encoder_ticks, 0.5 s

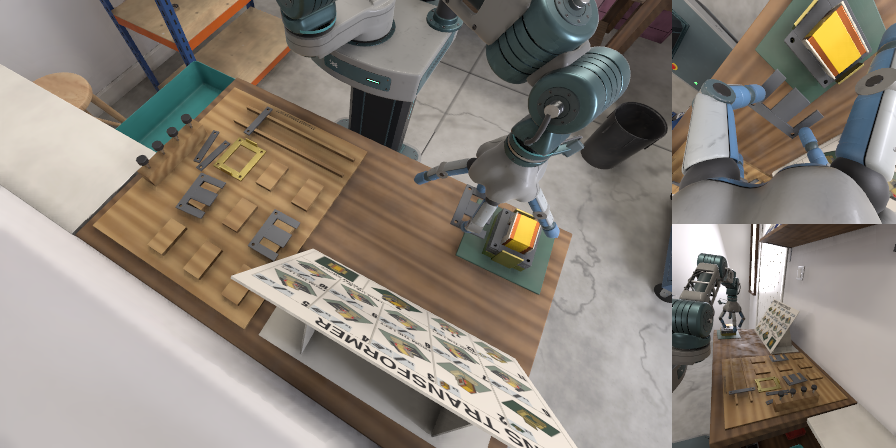R joints 16 -87 46 65 0 69 67, 386 417 106, 0 -1 -100, 100 5 0, 72, tips 0 -46 157, 127 0 136, 0 45 158, -112 0 148. Torso joints 590. Base. Camera 758 335 617, -37 -21 -91, -51 86 1
2233,1063,2573,2789,2053,2833,2812,72,0,-46,157,127,0,136,0,45,158,-112,0,148,590,0,0,2048

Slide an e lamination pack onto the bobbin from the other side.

2169,1096,2630,2758,2051,2803,2845,57,0,-14,146,127,0,135,0,-5,132,-111,0,148,590,0,0,2048
